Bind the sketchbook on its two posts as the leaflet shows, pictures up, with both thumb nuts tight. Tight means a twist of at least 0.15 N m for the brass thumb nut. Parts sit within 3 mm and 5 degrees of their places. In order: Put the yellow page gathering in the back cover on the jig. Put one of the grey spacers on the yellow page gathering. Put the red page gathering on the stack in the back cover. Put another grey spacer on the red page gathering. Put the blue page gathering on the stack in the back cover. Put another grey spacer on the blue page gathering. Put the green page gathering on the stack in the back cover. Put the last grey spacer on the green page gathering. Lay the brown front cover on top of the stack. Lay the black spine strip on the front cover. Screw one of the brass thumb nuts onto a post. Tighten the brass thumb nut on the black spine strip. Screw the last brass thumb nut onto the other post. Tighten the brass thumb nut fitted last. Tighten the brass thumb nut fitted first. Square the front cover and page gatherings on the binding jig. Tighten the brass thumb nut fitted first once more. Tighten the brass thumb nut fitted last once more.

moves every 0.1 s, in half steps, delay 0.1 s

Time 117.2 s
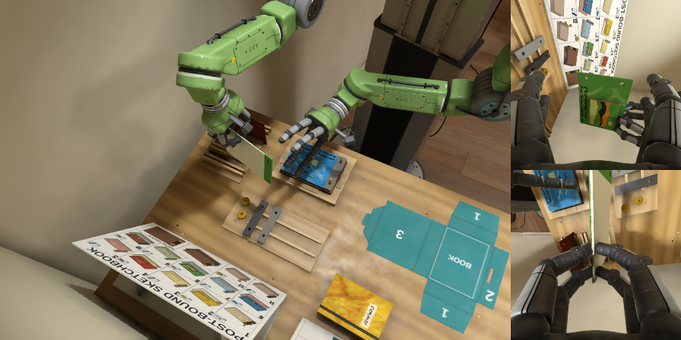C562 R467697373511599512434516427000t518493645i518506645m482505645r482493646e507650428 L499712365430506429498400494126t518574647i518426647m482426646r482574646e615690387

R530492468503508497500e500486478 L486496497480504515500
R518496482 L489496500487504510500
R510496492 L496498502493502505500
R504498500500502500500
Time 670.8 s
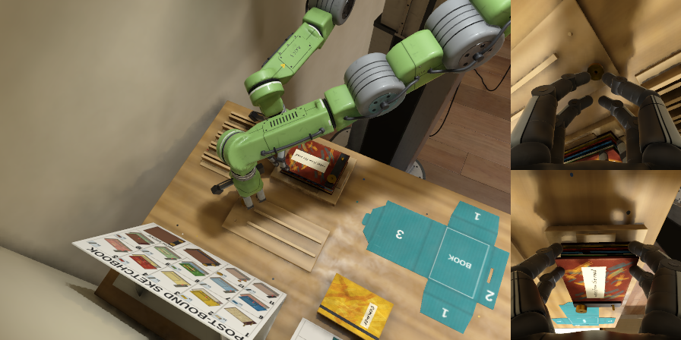C562 R500743388521597487549501587085t518450647i518550647m482556646r482446646e530679458 L471748356500600500455499590013t518515647i518485647m482489647r482512647e542661375

hold
hold
hold
hold
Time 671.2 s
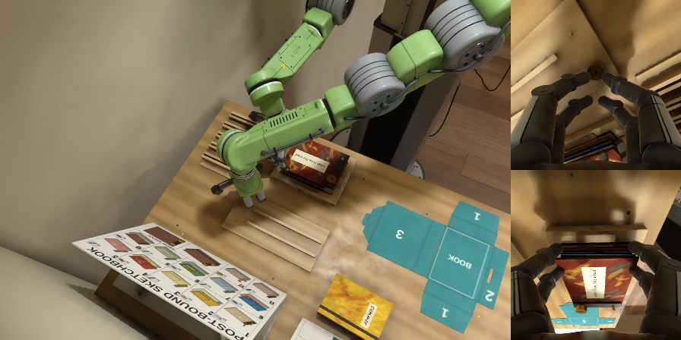C562 R500743388521597487549501587085t518450647i518550647m482556646r482446646e530679458 L471748356500600500455499589013t518515647i518485647m482489647r482512647e542661375

hold
hold
hold
hold
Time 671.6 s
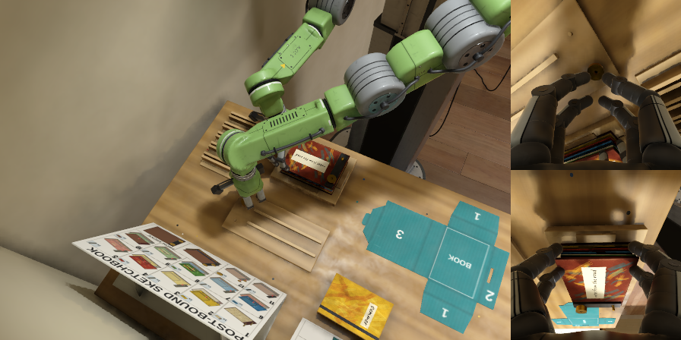C562 R500743388521597487549501587085t518450647i518550647m482556646r482446646e530679458 L471748356500600500455499589013t518515647i518485647m482489647r482512647e542661375

hold
Lt500521496i500476493m500474494r500526494
Lt500520490i500482485m500478485r500521485
Lt500512485i500487485m500484485r500516485
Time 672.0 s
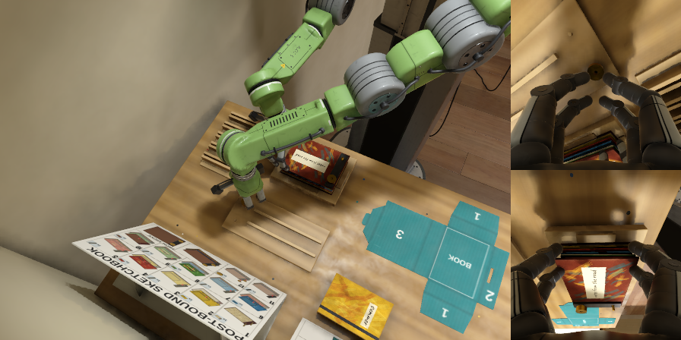C562 R500743388521597487549501587085t518450647i518550647m482556646r482446646e530679458 L471748356500600500455499589023t518520646i518481645m482484646r482516646e542661375

Lt500499488i500501491m500498490r500501490
Lt500496494i500501497m500500497r500500497
Li500504499m500503499r500497499
Lt500498499m500504500r500496500
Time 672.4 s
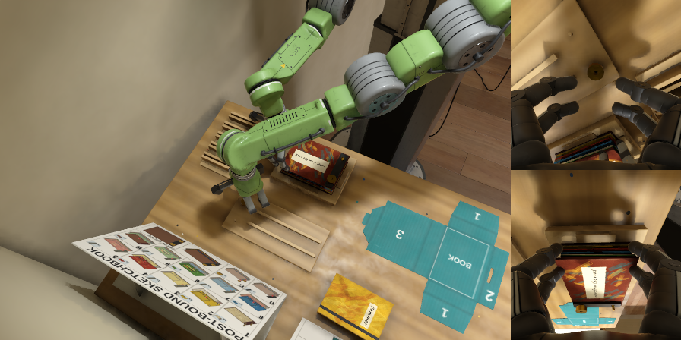C562 R500743388521597487549501587085t518450647i518550647m482556646r482446646e530679458 L471748356500600500455499589042t518529632i518471631m482471631r482529631e542661375

Lt500505504i500504499m500504499r500496499
Lt500498498i500509497m500509497r500491497
Lt500497498i500502499m500502499r500498499
Lt500493496i500504498m500505498r500495498
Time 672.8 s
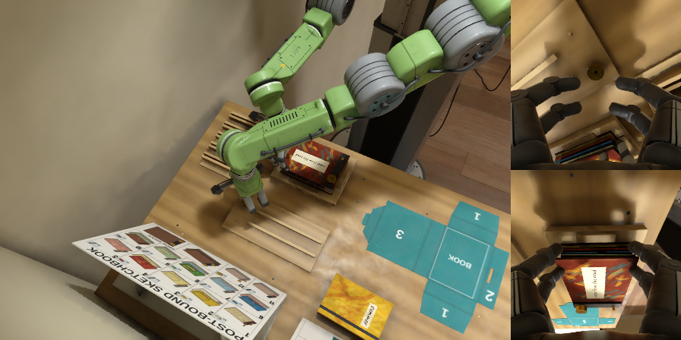C562 R500743388521597487549501587085t518450647i518550647m482556646r482446646e530679458 L471748356500600500455499589038t518530633i518476630m482476630r482524630e542661375

Lt500498500i500496502m500497501r500504502
Lt500500501
hold
Lm500498501
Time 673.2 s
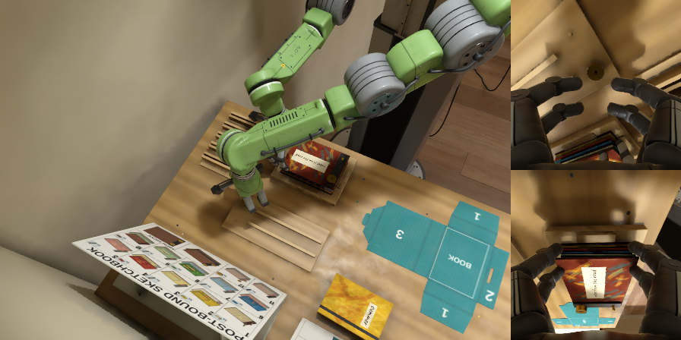C562 R500743388521597487549501587085t518450647i518550647m482556646r482446646e530679458 L471748356500600500455499589033t518525630i518476630m482476630r482524630e542661375

hold
hold
hold
hold
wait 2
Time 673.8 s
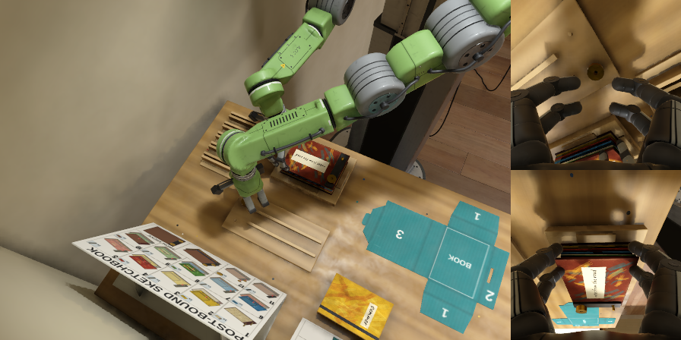C562 R500743388521597487549501587085t518450647i518550647m482556646r482446646e530679458 L471748356500600500455499589035t518526631i518475631m482475631r482526631e542661375

hold
hold
hold
hold
Lt500501502i500499502m500498502r500501502
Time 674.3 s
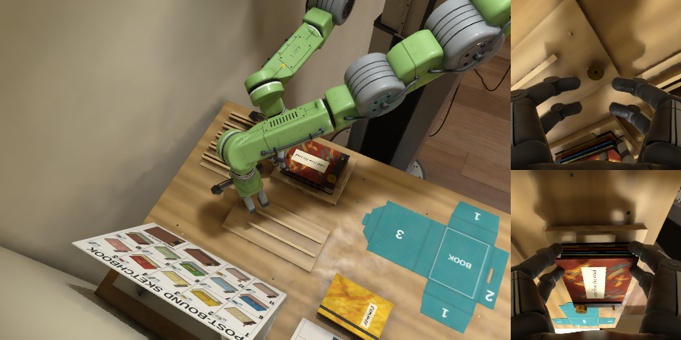C562 R500743388521597487549501587085t518450647i518550647m482556646r482446646e530679458 L471748356500600500455499589035t518526631i518475631m482475631r482526631e542661375

Lt500510509i500489509m500489509r500510509
Lt500526516i500472516m500472516r500527516
Lt500535513i500460513m500460513r500540513
Lt500532506i500465506m500465506r500535506
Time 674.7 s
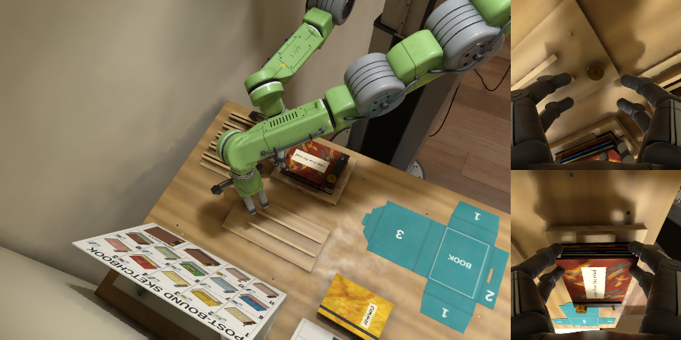C562 R500743388521597487549501587085t518450647i518550647m482556646r482446646e530679458 L471748356500600500455499589074t518544645i518454645m482455644r482545645e542661375

Lt500520500r500520500
Lt500512499i500492499m500492499r500508499
hold
hold
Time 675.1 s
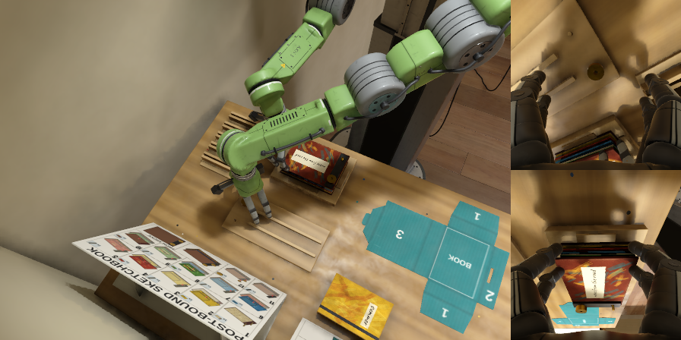C562 R500743388521597487549501587085t518450647i518550647m482555646r482446646e530679458 L471748356500600500455499589126t518573647i518426647m482427647r482573647e542661375

hold
hold
Lt500494500i500505500m500505500r500494500
Lt500488500i500511500m500511500r500489500
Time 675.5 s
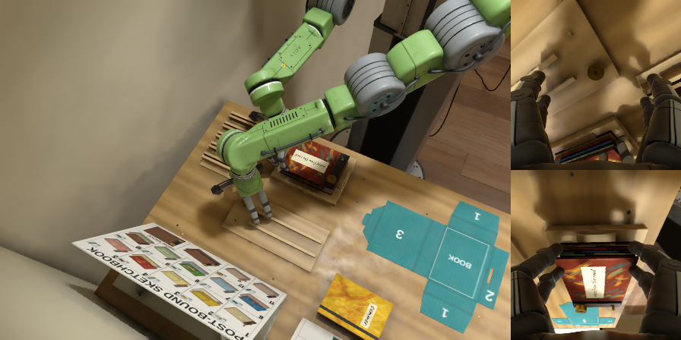C562 R500743388521597487549501587085t518450647i518550647m482555646r482446646e530679458 L471748356500600501455499589126t518574647i518426647m482427647r482574647e542661375

Lt500489500i500511500m500511500r500489500
Lt500491499i500511499m500511499r500490499
Lt500494500i500511500m500511500r500489500
Lt500495500i500511500m500511500r500489500
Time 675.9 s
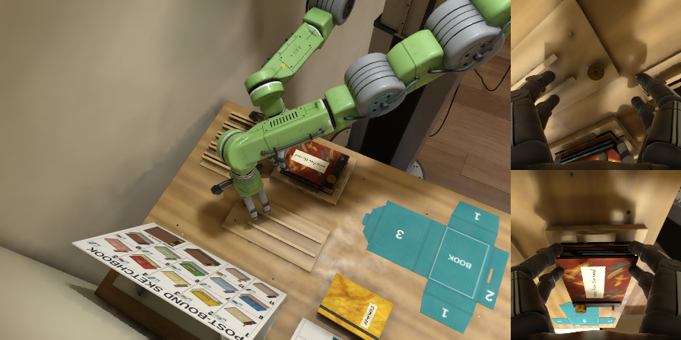C562 R500743388521597487549501587085t518450647i518550647m482555646r482445646e530679458 L471748356500600501455499589102t518559647i518441647m482441647r482559647e542661375

Lt500495500i500512500m500512500r500488500
Lt500493500i500511500m500511500r500489500
Lt500492500i500511500m500512500r500489500
Lt500492500i500512500m500512500r500488500
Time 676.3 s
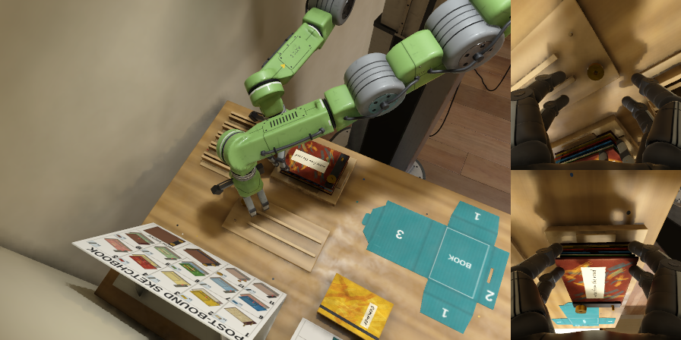C562 R500743388521597487549501587085t518450647i518550647m482555646r482446646e530679458 L471748356500600501455499589081t518552647i518455647m482455647r482545647e542661375

Lt500491500i500512500m500512500r500488500
Lt500491500i500512500m500512500r500488500
Lt500491500i500510500m500506500r500489500
Lt500489500i500506500m500505500r500495500
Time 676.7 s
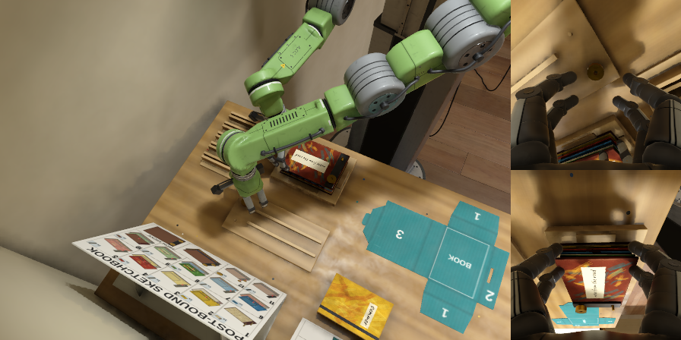C562 R500743388521597487549501587085t518450647i518550647m482555646r482446646e530679458 L471748356500600500455499589055t518541647i518469647m482469647r482531647e542661375

Lt500488500i500504500m500504500r500496500
Lt500499499i500503499m500504499r500496499
Lt500495498i500511497m500512497r500489497
Lt500495500i500501500m500501500r500499500
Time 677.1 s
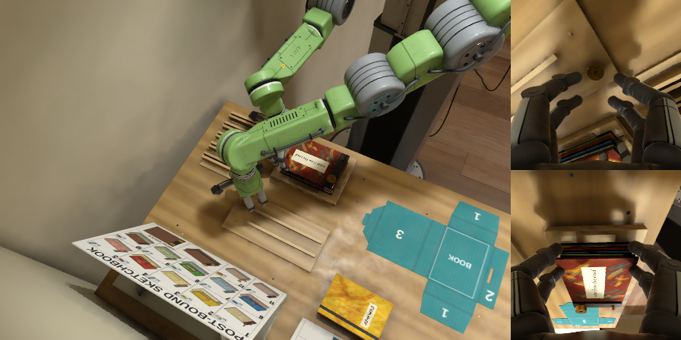C562 R500743388521597487549501587085t518450647i518550647m482555646r482446646e530679458 L471748356500600501455499589040t518532646i518475646m482474646r482525646e542661375

Lt500493500i500506499m500506499r500494499
Lt500501501i500495501m500496501r500505501
Lt500500501
Li500495501r500505501
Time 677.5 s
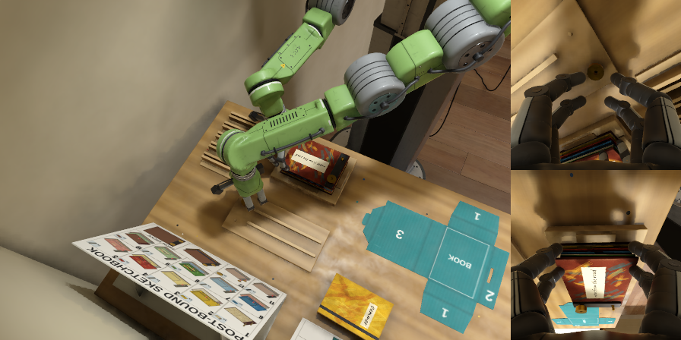C562 R500743388521597487549501587085t518450647i518550647m482555646r482446646e530679458 L471748356500600500455499589033t518527646i518478646m482478646r482522646e542661375

Lt500498500
hold
hold
hold
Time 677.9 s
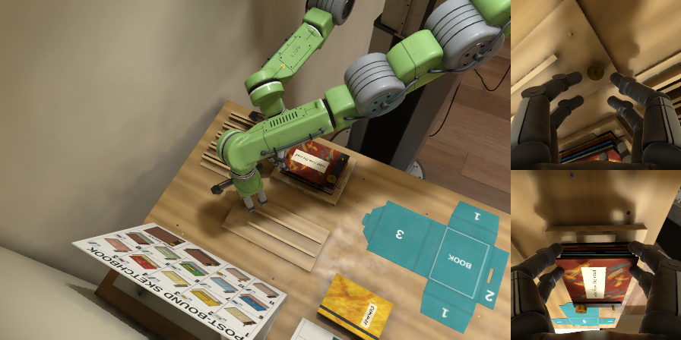C562 R500743388521597487549501587085t518450647i518550647m482555646r482446646e530679458 L471748356500600500455499589035t518525647i518475647m482475646r482525647e542661375

hold
hold
hold
hold
L503500501
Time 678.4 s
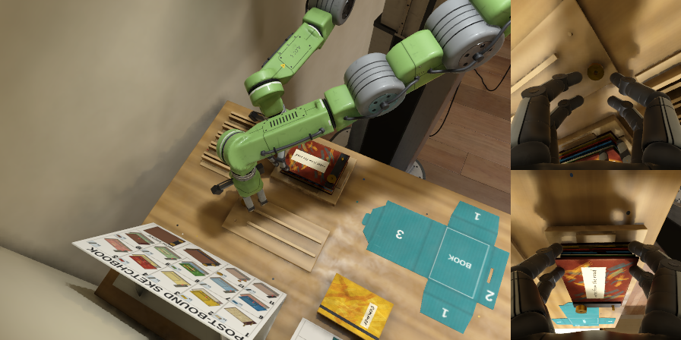C562 R500743388521597487549501587085t518450647i518550647m482556646r482446646e530679458 L471748356500600500455499589034t518525647i518475647m482475646r482525647e542661375

L501502502
L500506500
L501510497
L501512497
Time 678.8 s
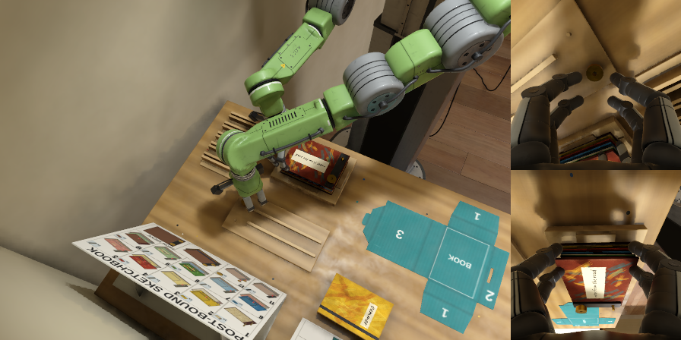C562 R500743388521597487549501587085t518450647i518550647m482556646r482446646e530679458 L471749356500600500455499589034t518525647i518475647m482475646r482525647e541660375

L502512499
L502512499
L502512499
L502508499
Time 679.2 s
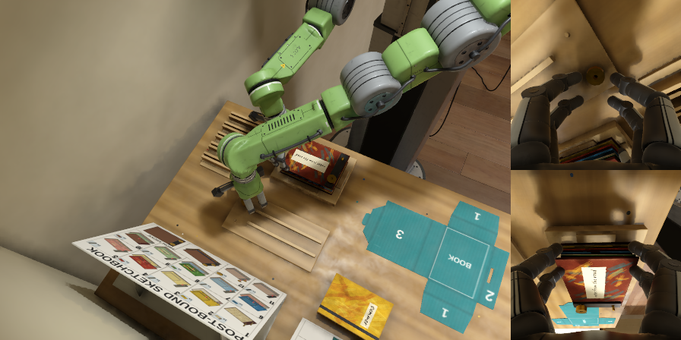C562 R500743388521597487549501587085t518450647i518550647m482556646r482446646e530679458 L471752356500600501455499590034t518525647i518475647m482475646r482525647e540659374

L503506501
hold
L503500501
hold
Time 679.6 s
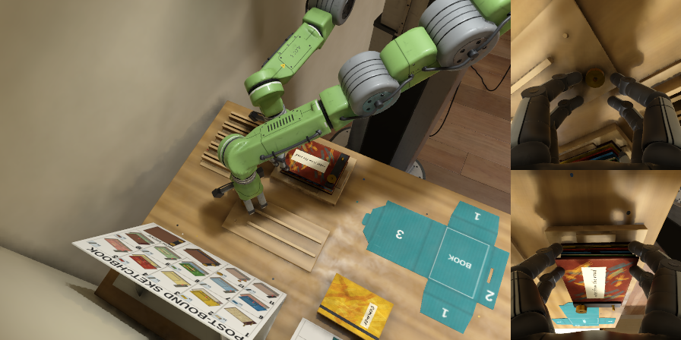C562 R500743388521597487549501587085t518450647i518550647m482556646r482446646e530679458 L471753356500600500455499589035t518525647i518475647m482475646r482525647e539658374

hold
hold
hold
hold
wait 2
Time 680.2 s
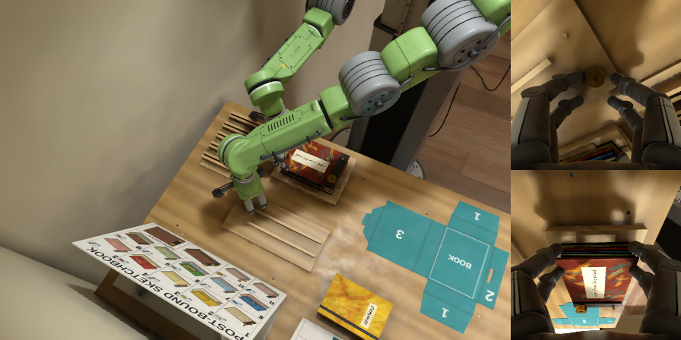C562 R500743388521597487549501587085t518450647i518550647m482556646r482446646e530679458 L471753356500600500455499589035t518525647i518475647m482475646r482525647e539658374

hold
hold
hold
hold
